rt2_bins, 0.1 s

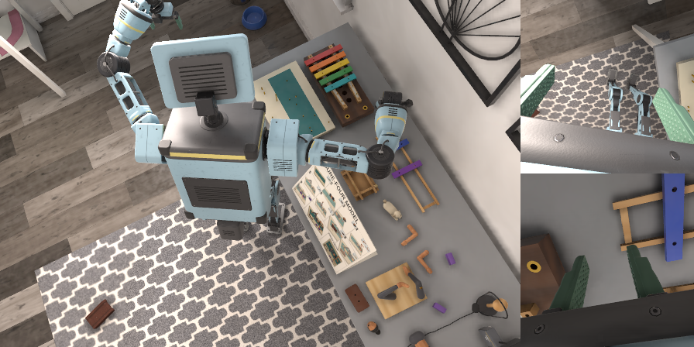R 280 -637 108, 0 0 -100, -85 -53 0, 43. L 544 286 407, 0 0 -100, 0 -100 0, 110. Base. Camera -532 -401 1926, 29 15 -95, 9 -99 -12

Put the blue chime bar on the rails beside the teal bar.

0 115 116 122 128 128 128 143 128 128 128 128 128 128 0 128 128 128
